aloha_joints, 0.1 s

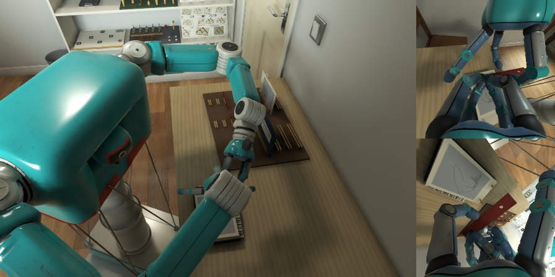R joints 73 32 -47 94 100 -87 -40, 424 -11 936, -25 49 -84, -31 78 55, 33, tips 0 -23 111, 96 0 108, 0 23 111, -96 0 108. L joints 72 52 -65 105 113 -39 112, 458 14 938, 2 -84 -54, -51 -47 72, 0, tips 0 6 122, 6 0 122, 0 -7 122, -6 0 122. Torso joints 362. Base. Camera 526 -369 1549, -22 64 -74, 94 33 0
[1.264, 0.905, -1.137, 1.836, 1.976, -0.678, 1.956, 0.00, 0.000, 0.006, 0.122, 0.006, 0.000, 0.122, 0.000, -0.007, 0.122, -0.006, 0.000, 0.122, 1.267, 0.564, -0.822, 1.633, 1.744, -1.523, -0.704, 0.26, 0.000, -0.023, 0.111, 0.096, 0.000, 0.108, 0.000, 0.023, 0.111, -0.096, 0.000, 0.108, 0.362, 0.000, 0.000, 0.000]

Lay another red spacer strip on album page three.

[1.265, 0.904, -1.137, 1.836, 1.976, -0.678, 1.956, 0.00, 0.000, -0.015, 0.106, -0.025, 0.000, 0.093, 0.000, 0.024, 0.094, 0.024, 0.000, 0.095, 1.263, 0.559, -0.826, 1.627, 1.741, -1.521, -0.708, 0.20, 0.000, -0.019, 0.111, 0.096, 0.000, 0.108, 0.000, 0.018, 0.111, -0.096, 0.000, 0.108, 0.362, 0.000, 0.000, 0.000]
